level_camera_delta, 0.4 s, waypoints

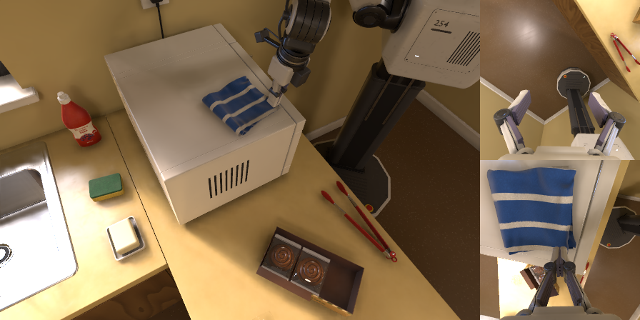R 104 520 522, -14 99 6, 73 6 68, 0. L 767 444 276, 0 100 0, -96 0 27, 96. Camera 844, 3 84 55, 100 -4 0

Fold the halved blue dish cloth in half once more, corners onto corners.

R494517492503500483501 L499500499
